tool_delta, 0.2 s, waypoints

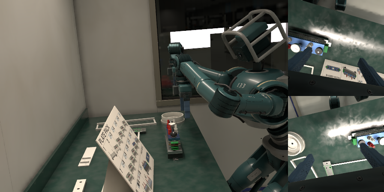R 148 327 1594, 0 100 0, 2 0 -100, 110. L 145 359 1270, 0 100 0, 2 0 -100, 110. Base. Camera 1365, -2 21 98, 100 8 0

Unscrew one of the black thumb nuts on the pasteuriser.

R500500500 L500500500 B530515488
